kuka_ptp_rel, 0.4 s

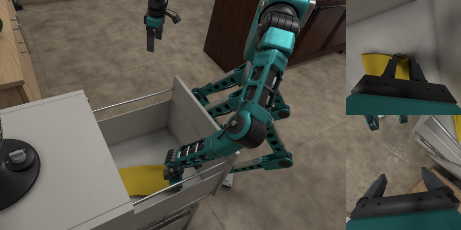R joints 92 0 -101 71 -84 81 -109, 468 62 750, 0 0 -100, 0 100 0, 94. L joints 2 61 -53 68 78 -44 16, 209 470 388, -13 -9 -99, -31 95 -5, 34. Torso joints 29. Camera 195 942 1326, 11 -66 -74, -95 -28 11

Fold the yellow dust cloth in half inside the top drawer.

L: PTP_REL {A1 1.22, A2 0.16, A3 -2.20, A4 3.52, A5 -9.89, A6 -1.93, A7 10.62}
L: GRIP(33.6)
